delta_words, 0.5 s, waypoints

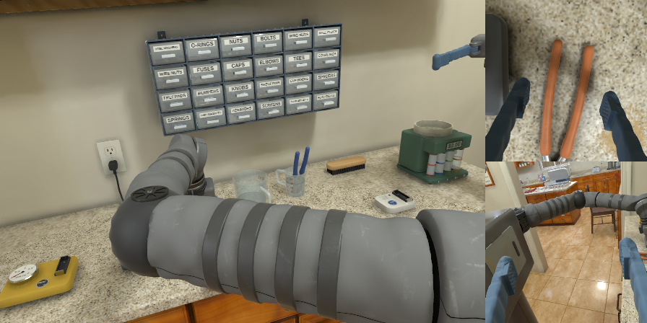R 471 100 674, -78 14 -62, -62 3 79, 124. L -152 483 690, -4 97 24, 99 0 17, 87. Camera 533, -3 39 92, 100 8 0

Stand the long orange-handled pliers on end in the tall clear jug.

R right 0 L right 1 down 32 away 6 tipaway 0 close 10
